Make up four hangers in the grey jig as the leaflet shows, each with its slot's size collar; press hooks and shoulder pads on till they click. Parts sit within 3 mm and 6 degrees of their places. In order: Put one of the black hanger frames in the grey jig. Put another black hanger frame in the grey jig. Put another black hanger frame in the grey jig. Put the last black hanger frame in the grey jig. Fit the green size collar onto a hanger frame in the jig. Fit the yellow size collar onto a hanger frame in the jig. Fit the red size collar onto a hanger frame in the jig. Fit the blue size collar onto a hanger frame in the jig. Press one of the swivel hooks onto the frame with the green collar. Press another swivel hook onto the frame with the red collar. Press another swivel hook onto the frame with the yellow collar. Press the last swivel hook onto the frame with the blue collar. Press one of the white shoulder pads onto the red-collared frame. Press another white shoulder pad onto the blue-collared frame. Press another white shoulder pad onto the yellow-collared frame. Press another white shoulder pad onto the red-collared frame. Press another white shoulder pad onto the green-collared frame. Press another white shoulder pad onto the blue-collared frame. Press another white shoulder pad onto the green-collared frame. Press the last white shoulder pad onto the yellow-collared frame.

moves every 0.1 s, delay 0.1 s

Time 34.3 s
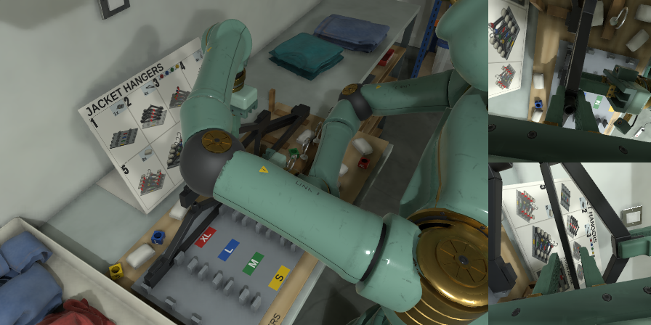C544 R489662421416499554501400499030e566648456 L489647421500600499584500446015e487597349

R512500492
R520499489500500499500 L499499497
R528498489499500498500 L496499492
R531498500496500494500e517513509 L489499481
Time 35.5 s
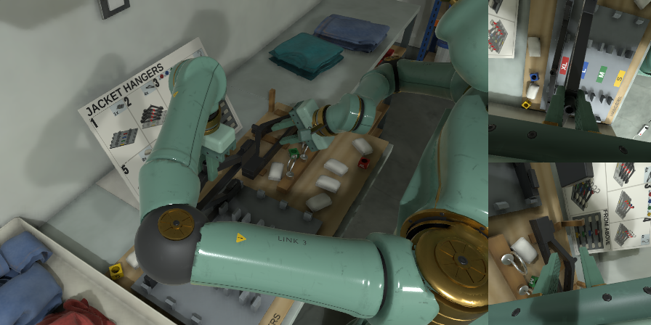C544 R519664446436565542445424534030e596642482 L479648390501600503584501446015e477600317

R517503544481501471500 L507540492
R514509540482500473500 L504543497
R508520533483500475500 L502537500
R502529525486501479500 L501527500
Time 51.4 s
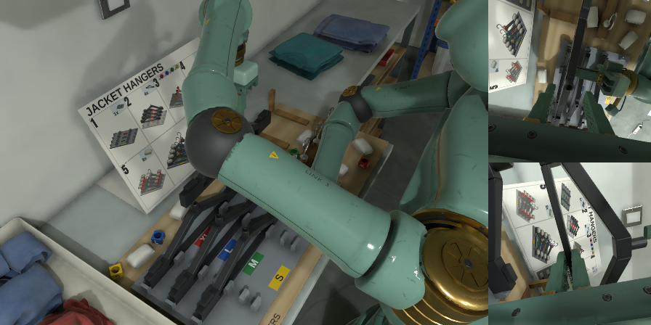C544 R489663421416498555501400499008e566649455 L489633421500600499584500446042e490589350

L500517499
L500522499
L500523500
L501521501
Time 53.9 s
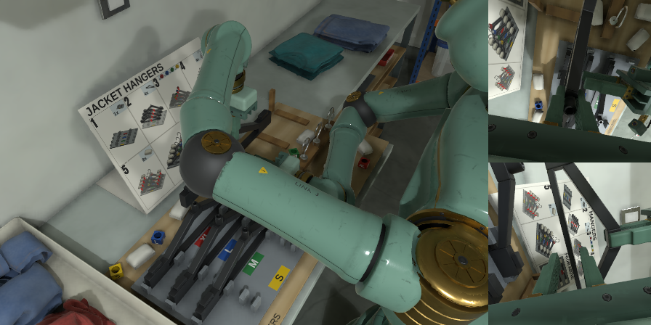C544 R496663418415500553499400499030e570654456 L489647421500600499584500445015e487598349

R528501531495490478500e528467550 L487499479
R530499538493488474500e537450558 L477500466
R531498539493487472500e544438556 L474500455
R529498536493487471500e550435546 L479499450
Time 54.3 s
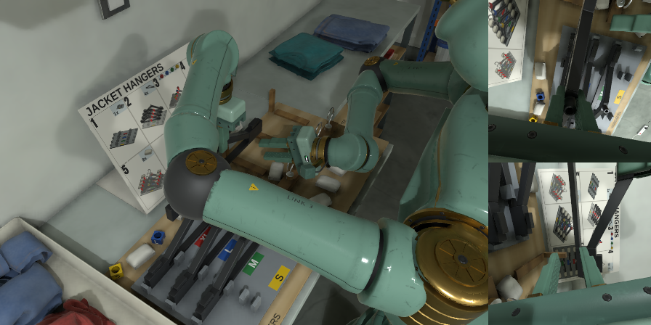C544 R508663429413529540470405504030e581641475 L483647413499600499584500445015e483598340

R527497533492487470504 L495499451500500499500
R526495531492487471500 L515499455
R526494530492487471500 L532500459501500499500
R525494529491487471497 L543499461501500498500
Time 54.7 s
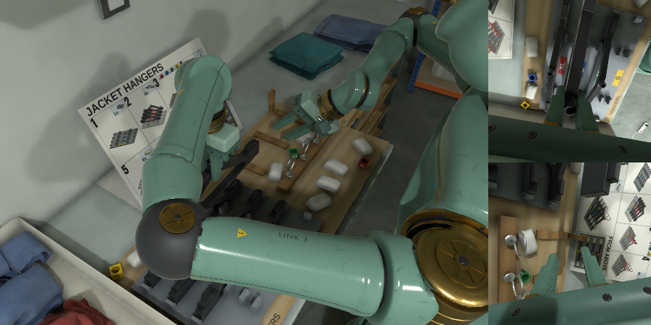C544 R521662445431571517429430503034e603616490 L482647390500600501584501446015e478598319

R523494527491487471500 L548500462501500498500
R523496527491486472500 L549500463501500498500
R519504525492487474500 L543504467
R512517520493490479500 L534510475500500498500
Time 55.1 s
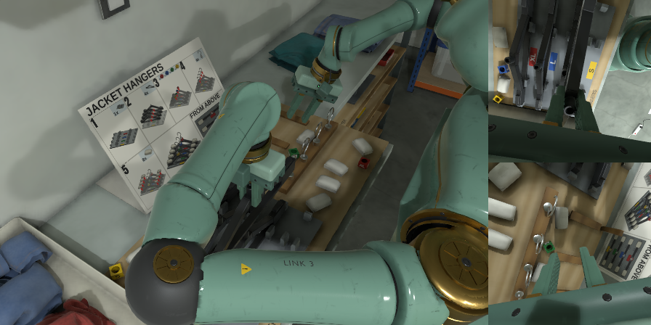C544 R531660458465593496407465492031e614605492 L502648374501600504584501446015e478596304

R505533516495492482500 L522523484500500498500
R500546514496493484500 L511538491
R498547512497494487500 L505544496
R498540509497495490500 L503541499
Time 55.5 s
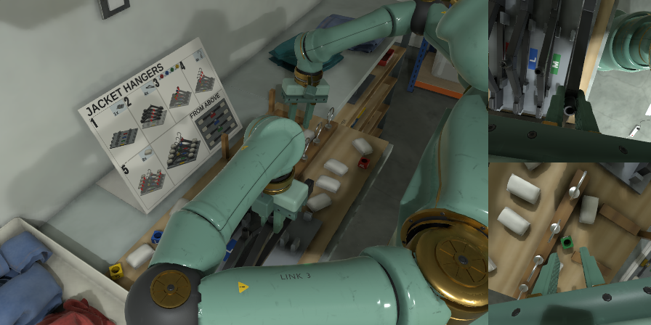C544 R533676464491599486402489482031e607609491 L510660368503600504584500446015e478602300

R499529506498497492500 L502530500
R499518503499498495500 L501519500
R499509502 L501509500
R500504501 L501503500
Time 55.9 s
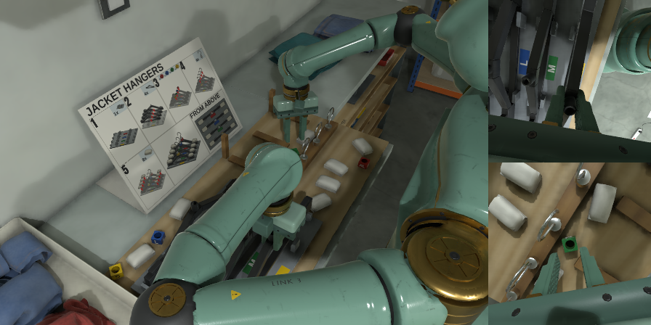C544 R532687467503598483403499478031e599615489 L510672368503600504584499446015e478611300

R501500500501500500500 L501500499
R501499500
hold
hold
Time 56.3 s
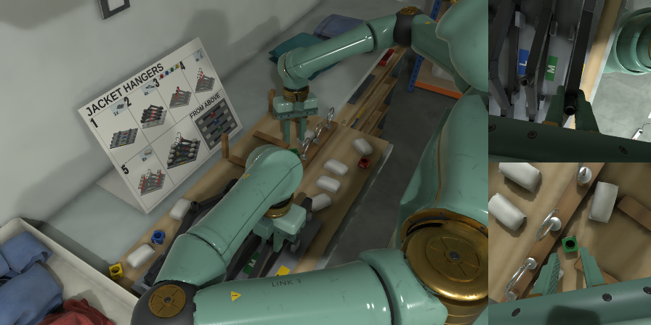C544 R532688467503599483403499477031e598616489 L510673368503600504584500446015e478612300

R500505499 L500508500
R500511497 L501516500
R500516496 L500516498
R500517496 L498512496e502513495
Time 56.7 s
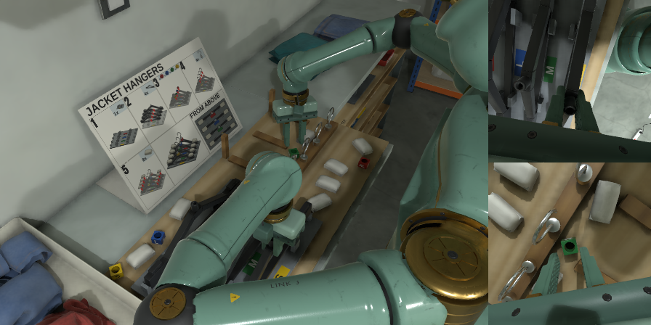C544 R532691466503599484403499478031e598617489 L510677368503600504584499446015e478614301

R500513496e497504499 L499509498499500501500
R501508497499500500469 L500507500497500502500
R500503499 L501506501496500503500
L501505501
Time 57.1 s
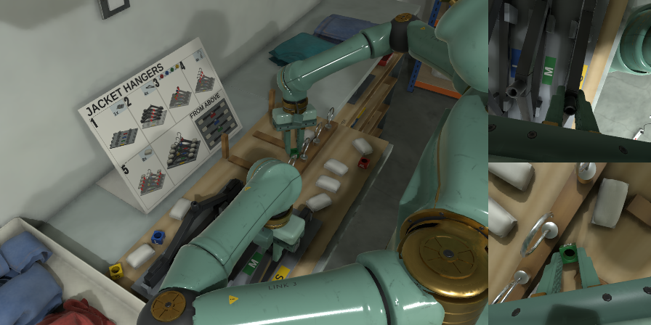C544 R532696465503598483403499477024e597619488 L510681368502600502584499446015e478618301

L500503500499500501500
hold
hold
L500500499500500500500
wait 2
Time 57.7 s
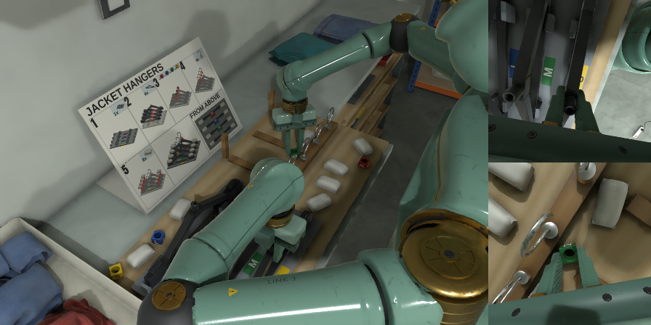C544 R532696465503598483403499477024e597619488 L511682368500600500584500446015e477618304

L500500499500500500527
hold
hold
hold
R500497499500500501500 L500494500
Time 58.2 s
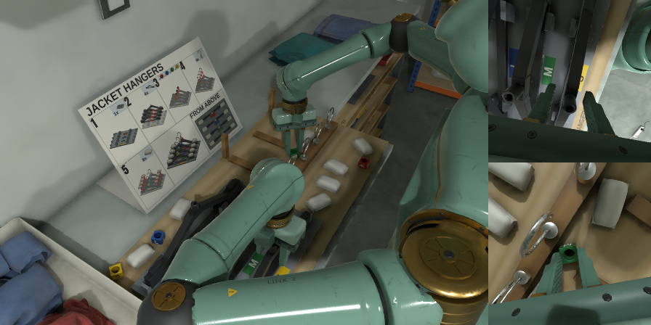C544 R532696465503598483403499477024e597619488 L510682368500600500584500446042e477618304

R499488498 L501486500
R494477490500503500500 L496474500500501501500
R485470476500507500500 L487462500499503501500
R474469463500510500500 L473463500498505502500
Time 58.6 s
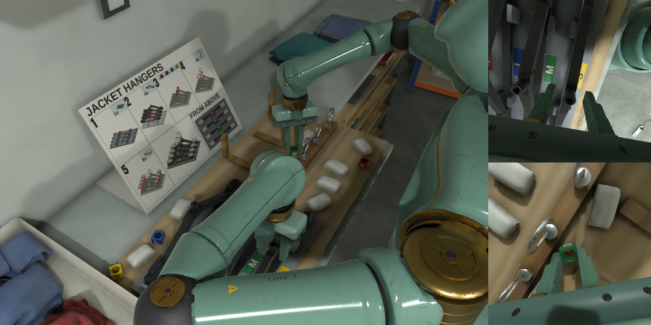C544 R531691463502598483402498479024e596617488 L510676368500600500584500445042e477614304

R466473454500513500500 L456475500496509504500
R464477448500515500500e458482479 L442491501495512505500
R466478444500515500500e458480475 L435506502495513506500
R469477443500516500500e460481472 L433515502495513506500
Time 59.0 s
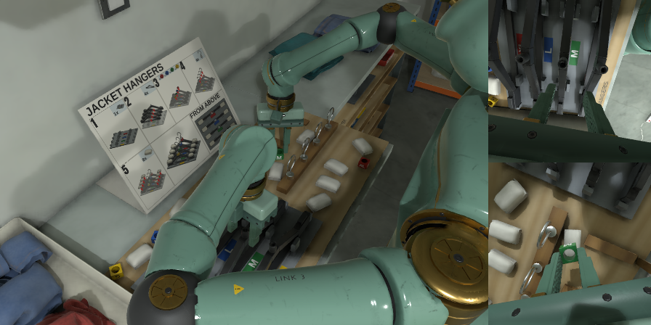C544 R519681448500599483400499495024e582610482 L496665368496600496578501437042e478607301

R471478442499516500500e463482469 L432518503495514507500
R474478440499516501500 L433519503495514507500
R479478438499516501500 L433519501495514507500
R485479437500516501500 L435521501496513508500
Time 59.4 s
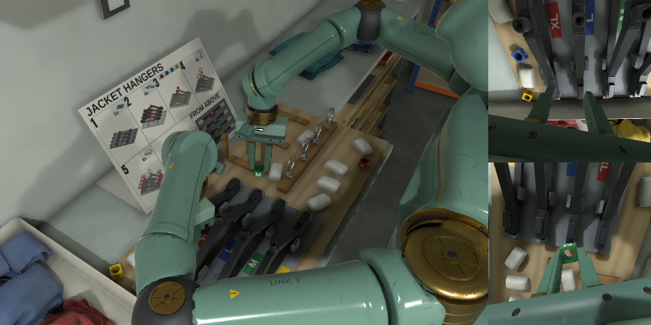C544 R505670419495599484402499521024e565601468 L463672370486598490562501421042e477614303

R489480438500515500500 L438524503496513508500
R493483442499514500500 L447525503496511506500
R496487448499513501500e483484462 L459525501497509505500
R498495458500510501500e488488468 L473522500499506505500
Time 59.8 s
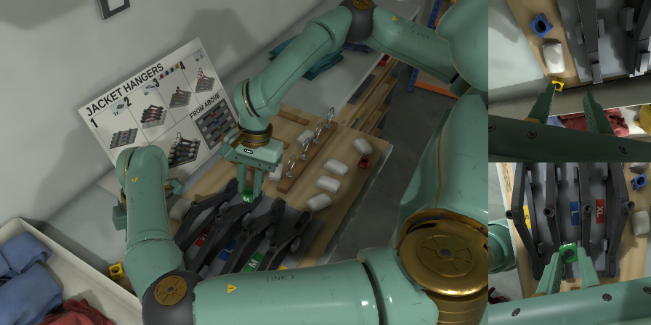C544 R499662393492599485410499543024e554593451 L437682371476596486546499411042e477622311

R498504468499507500500e490496474 L487518500
R498511480499505500500e492504483 L495512500500502502500
R500513491 L499505500500501501500
R501510497
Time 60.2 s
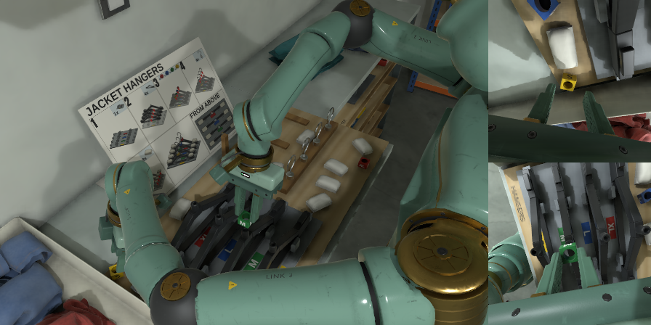C544 R498663378490599486416499554024e549591439 L429690370472595487541500409042e478627314

hold
L501500500
hold
hold
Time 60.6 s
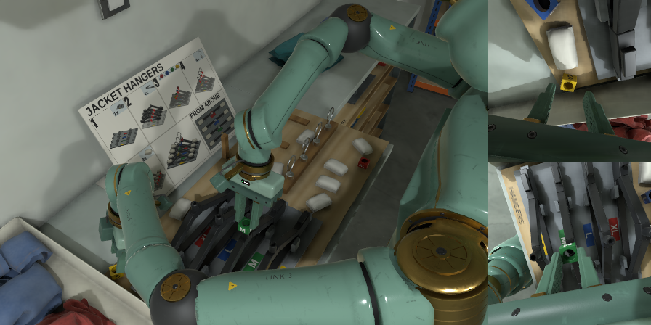C544 R498666378489598486416499554024e549592439 L429690370471595487541500409042e478627314

hold
R500499501 L498505500
R499500501 L496511500
R499504500 L495515500
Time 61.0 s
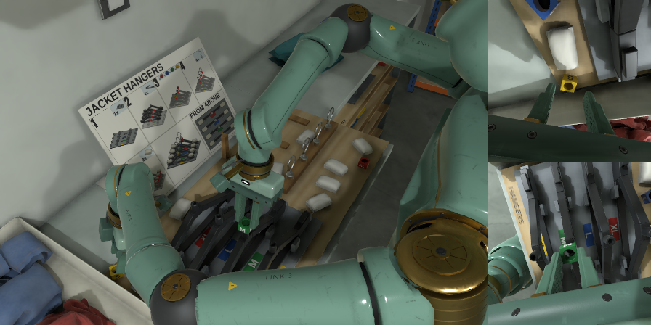C544 R498666378489598486416499554024e549592439 L429691370471595487541500409042e478628314

R500508499 L495516499
R501509499 L496514499
R501509499 L497510499500501501460
R500509500 L498504499500501501460
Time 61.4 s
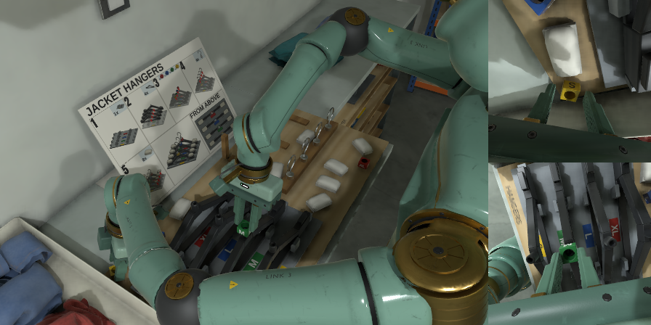C544 R498669378490598486416499554024e548594439 L427698370472595487541500409042e479631316

R500509500 L500501500500500500472
hold
hold
hold
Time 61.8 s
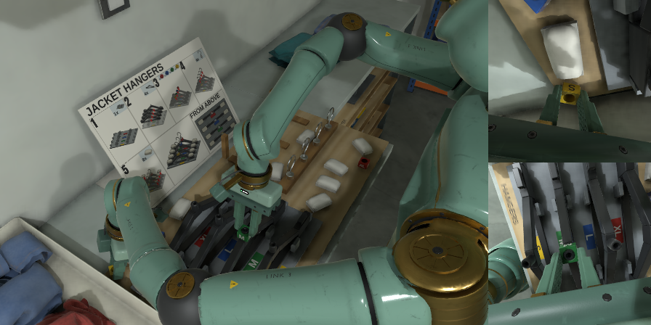C544 R498672378490598486416499554024e548596438 L426699370471595487541499409024e479632317

hold
R500500500500501500515
hold
hold
hold
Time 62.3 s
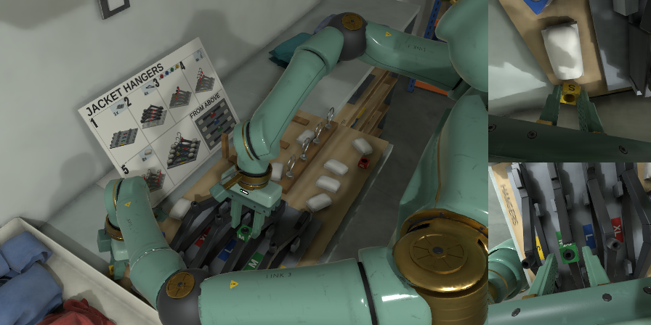C544 R497672378489598486416499555039e548596438 L426699370471595487541500409024e479632317

R501495500 L500495500
R501488501 L500487500
R508483507 L507475500500498500500
R519482517 L519463500500496500500
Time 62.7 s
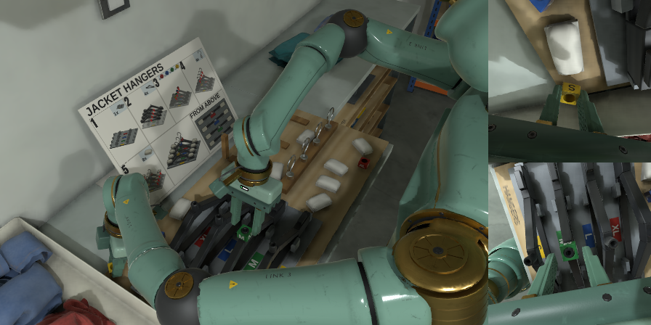C544 R498670378489598486416499555039e548595439 L426697370471595487541500409024e479631316

R531487529499499501500 L534458500500494500500
R541496539e528486545 L549461499500491500500
R548505544499500500504e534491549 L558469498499488499500
R551510545499500500500e538498549 L560476498499487498500
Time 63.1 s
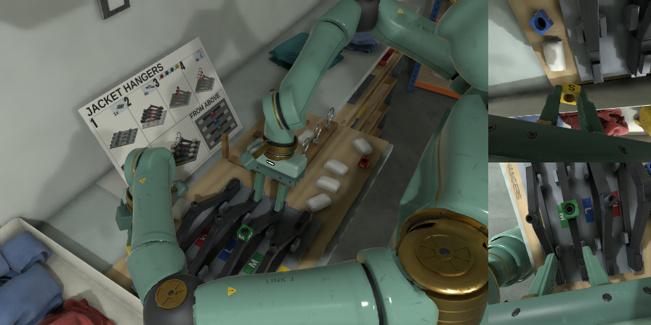C544 R512665392488598485416498554039e557588453 L443679370471595485550502414024e478623309

R551512546499500500500e543502548 L561482498499487498500
R550512546499500500500e548504545 L564483498499487499500
R550511545 L566482499499487499500
R549511545499499500500 L565483499499488499500
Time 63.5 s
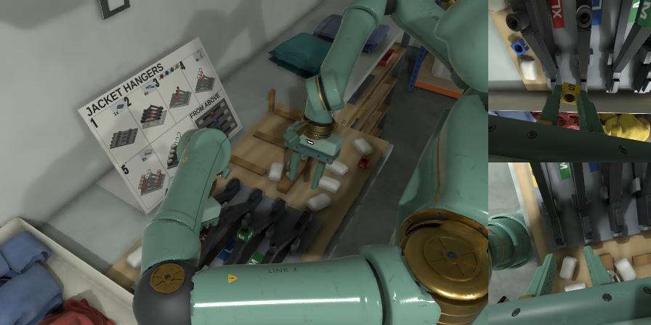C544 R530670409487598483416498554043e575589474 L466672370475595481564501423024e477613308

R548511545 L563485499499488498500
R549512545499500499500 L560486499499488498500
R550512545 L553489498499489499500
R550513544499500500500 L543493498500491499500
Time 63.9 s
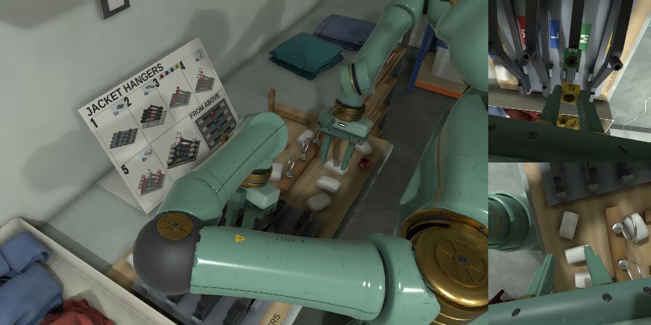C544 R554675431486597481416499554043e604595489 L495665369479595476577501437024e477601316

R548514543e589535500 L534499498500493499500
R547516541500500500500e585536488 L528506498500494499500
R541519535500500500500 L520510498
R531521527 L510511498500498500500
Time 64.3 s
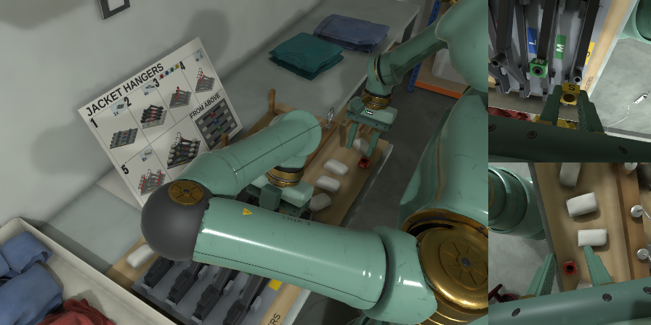C544 R573681449485597479416498554043e642609489 L509666368482595474583500445024e479596324

R520520518 L504509499
R510516509
R504510504
R502504501
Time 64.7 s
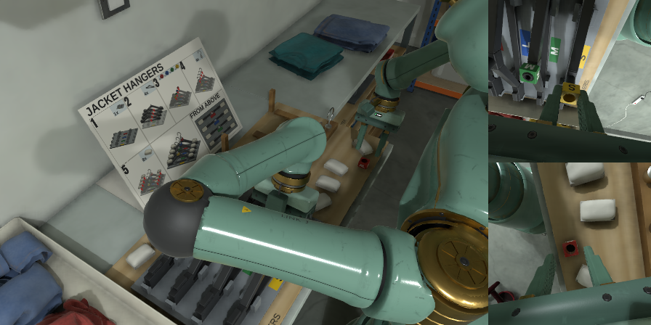C544 R581689455485597479416498554043e655614484 L511669368483595474584500446024e479598326

hold
hold
R498506499500499500500 L500500500
R497512497 L499501500499500499500
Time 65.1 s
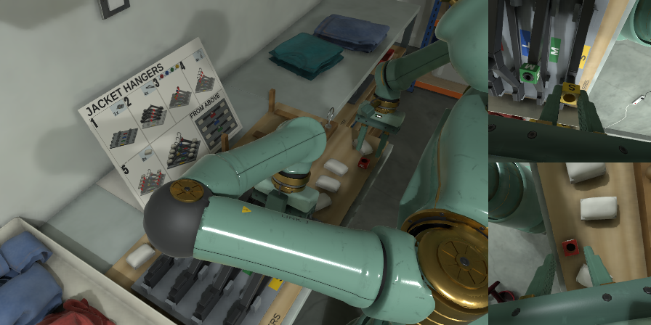C544 R581689455485597480416498554043e655614484 L511669368483595474584500446024e479598326

R496515496499499500500 L499505500
R497516495 L500508499500500500500
R498514496e491504503 L501509499
R499509497500500500460e495504502 L501509500
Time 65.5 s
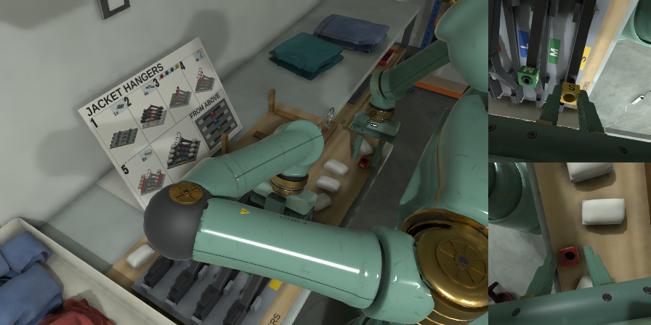C544 R579696454486597478415499552043e650614487 L510671368483595473584499446024e479599326

R500504498500500500460e498502501 L501510501
R500501499501500500475 L501509500
L500506500
hold
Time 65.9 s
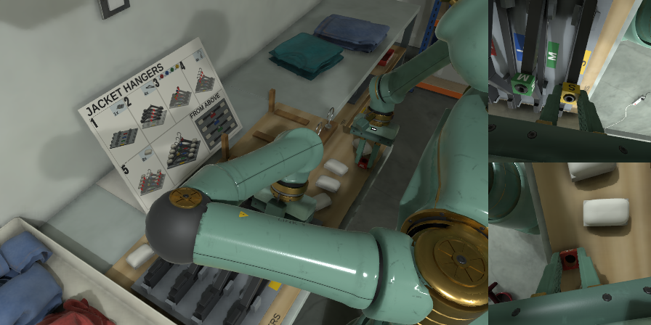C544 R579698453486597479415499552024e648615487 L511675368483595473584499446024e478603327

hold
L500501500500500500514
hold
hold
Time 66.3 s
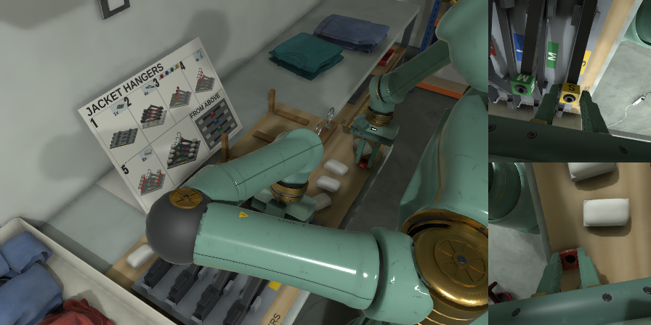C544 R579698453486597479415499552024e648615487 L511675368483595473584499446038e478603327

R500501500
R500497500 L501494501
R499489499 L502486503
R493479494 L504477505
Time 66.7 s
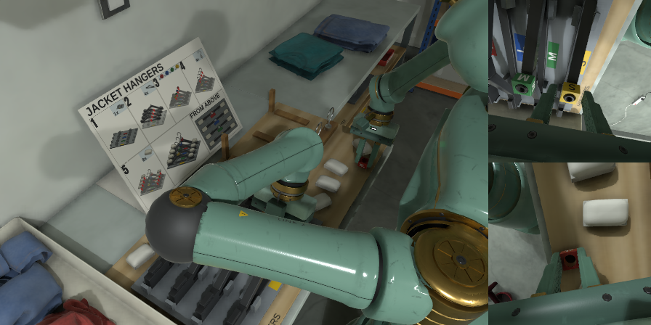C544 R579697453486597479415499552024e648615487 L511674369483595473584499446038e478603327

R482471485 L505470505
R470471475 L499470498501500499500
R460477467 L490477486504500497500
R454482462 L481488469507500495500e494506440
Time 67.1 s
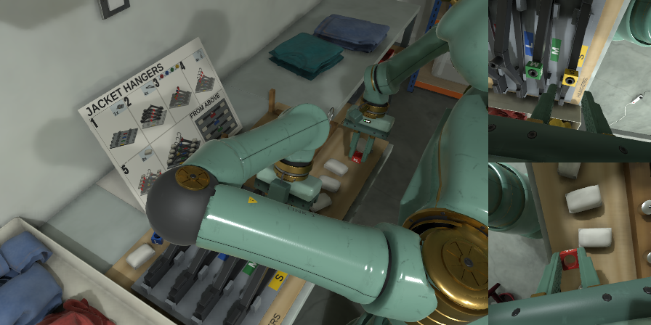C544 R570686446486597480415499552024e641612490 L511662369484595475584500445038e480593327

R452484460499501501500 L474496454509500494500e497522415
R452485460 L471504446511500493500
R453487462 L471510445511500493500
R451487463 L475515452509500494500
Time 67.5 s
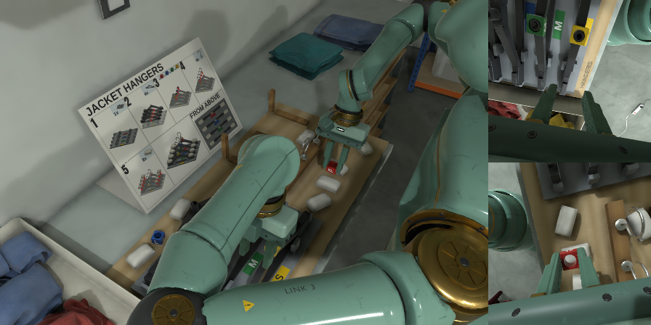C544 R551680431486597479415499553024e609607491 L501661353492599487584500445038e480601292

R449486465 L481520463507500496500
R447485468500501500500 L487520476504500497500
R447485471 L493516488
R445485474 L497510496501500500500
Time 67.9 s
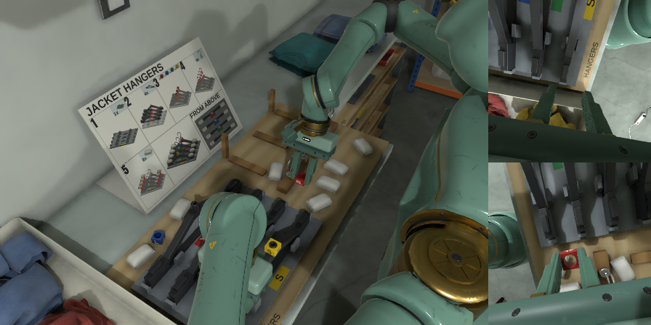C544 R527673414487597480416500554024e581602481 L492670336500600499584499445038e493611265

R442485477 L500504499
R440484479
R439484482500501502500
R440484484
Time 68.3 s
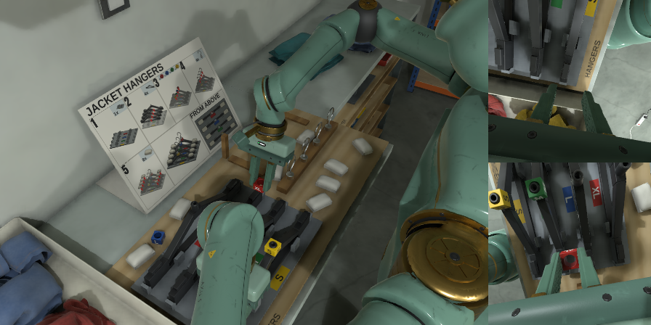C544 R502667403487597479416500553024e563601466 L492671335500600499584500445038e494612263

R442484484
R448488486
R456493488
R466501492
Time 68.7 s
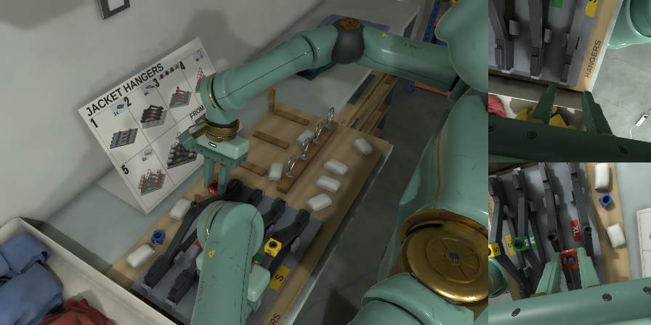C544 R479661396487597479416500554024e550603446 L492671335500600499584500445038e494612263

R475509495
R484513499
R492513501
R497510503
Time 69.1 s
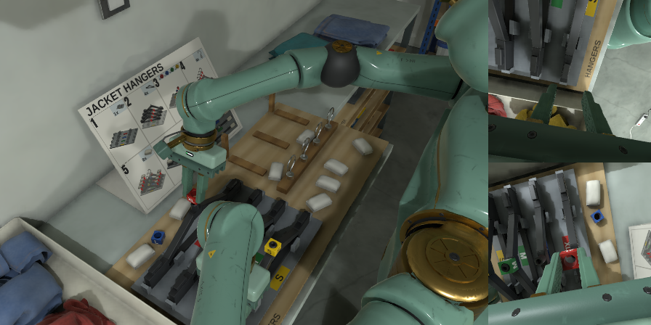C544 R470665393486597479416499554024e545608432 L492671335500600499584500445038e494612263

hold
R501501501
hold
hold
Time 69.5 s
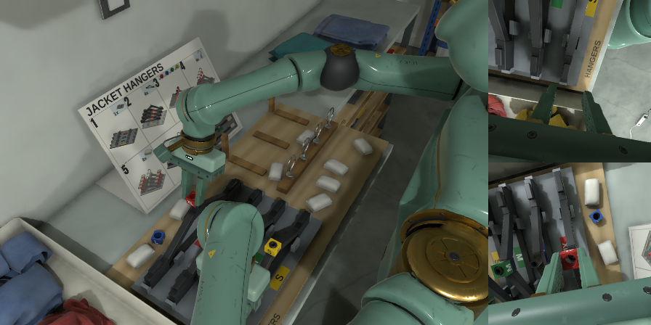C544 R469667394485597480416499554024e544610432 L492671335500600499584500445038e494612263

R499501502
R498502503
R499502502
R500502501
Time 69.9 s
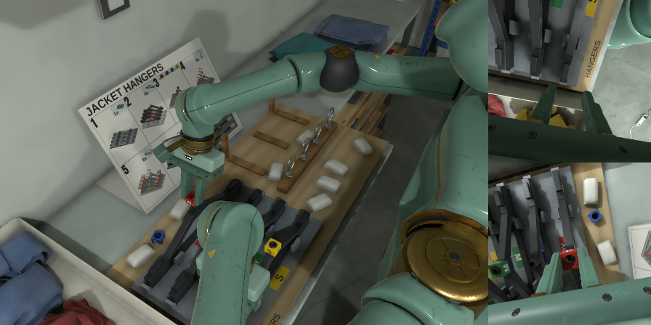C544 R469668394485597479416499554024e544610431 L492671335500600499584500445038e494612263

R500504500
R500507500e500501498
R500509500
R501508500
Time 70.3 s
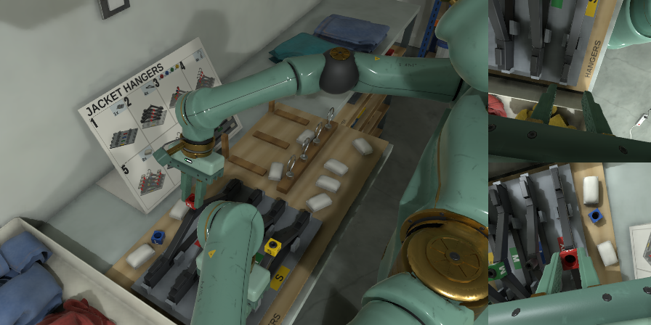C544 R469670395485597480416499554024e544611431 L492671335500600499584500445038e494611263

R501509500
R500508500
R500505500
hold
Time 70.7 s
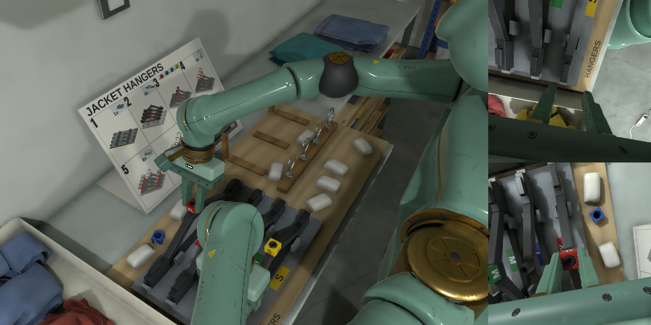C544 R469674394485597479416499554024e544613430 L492671335500600499584500445038e494611263

hold
R500501501500501500515
hold
R500500500
hold
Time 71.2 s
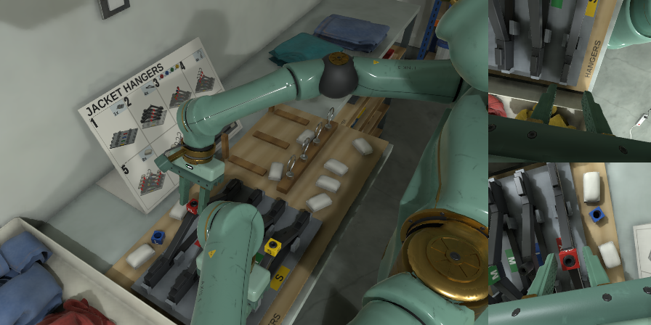C544 R469674395485597479416499555039e544614431 L492671335500600499584500445038e494611263

R502494501 L499496502
R503487503 L497490505500499500500
R503479504 L489488515500497500500
R504471505 L477491530500494500500
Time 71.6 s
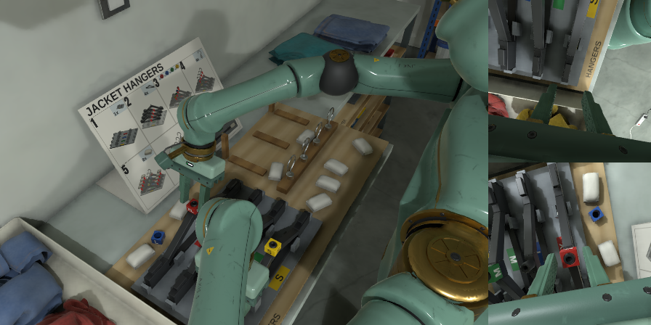C544 R469673395485597480417499555039e544612432 L492670336500600500584500445038e494611264

R508471508 L467497542500492500503
R515478514501499499500 L462502549500491500500
R525487523502499498500e515481534 L461506552500490500496
R538495534503500497500 L460508552500490501500
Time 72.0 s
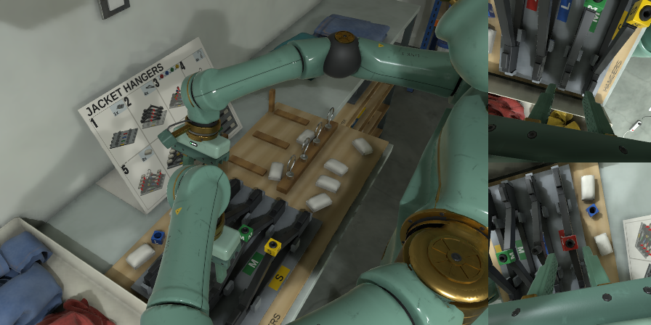C544 R473661399485597480416498555039e547605439 L478668352501600499589499455041e483610280

R547502543503500497493 L460511551500490501500
R550506546504500497500 L460512552501490501500
R550508546504500496500 L460517550501491501500
R549509546504500496500 L463523545501492502500
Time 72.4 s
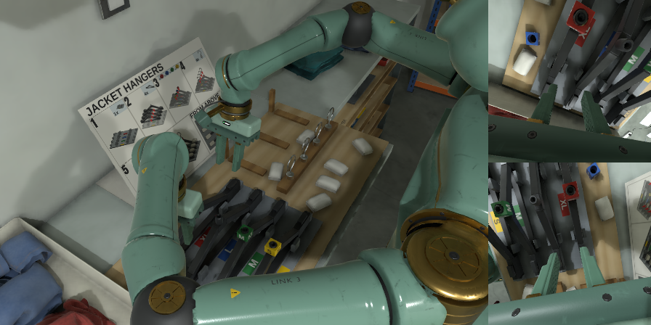C544 R490661416487598485416498555032e559599461 L461672375502600498595498469037e477612305

R549509548504499496500e542496538 L470529537501493502500
R551508548504499496500e544496534 L480531526501495502500
R552508547504500496500e547499531 L488527514501497502500
R552508545504500496500e550501528 L494520505
